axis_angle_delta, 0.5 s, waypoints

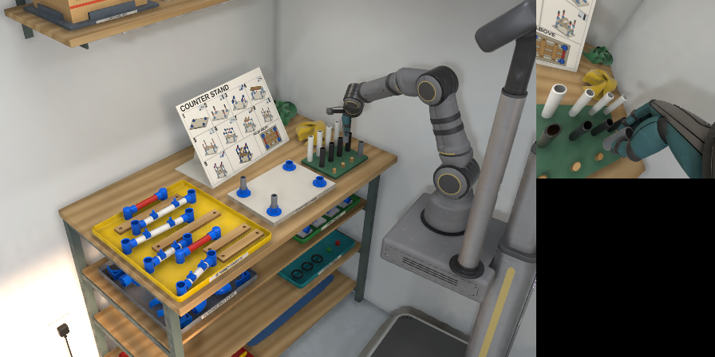R 503 -164 143, 0 0 -100, 52 -86 0, 12, tips 13 26 104, 17 52 105, 3 51 105. Base. Camera -291 1342 1097, 50 -66 -57, -80 -60 0

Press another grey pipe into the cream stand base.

position: 8.3 10.0 0.2; rotation: 0.24 0.23 0.94 0.5; gripper: 0.0; thumb: 0.1 1.2 -0.4; index: 0.0 -0.8 -0.2; middle: 0.1 -0.4 -0.1
